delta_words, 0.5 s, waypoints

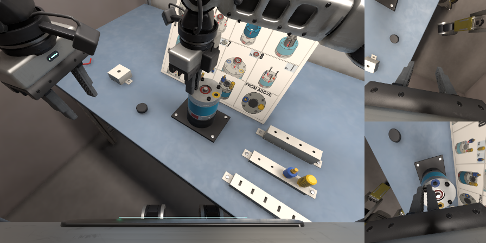R 25 294 292, -1 100 1, 61 0 79, 9. L -199 245 204, 0 100 0, -36 0 -93, 50. Base. Head 0 57. Camera 440, 0 84 54, 100 0 0

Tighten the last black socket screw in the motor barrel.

R up 1 near 1 cw 45 close 3 L right 0 B500500500 E500500
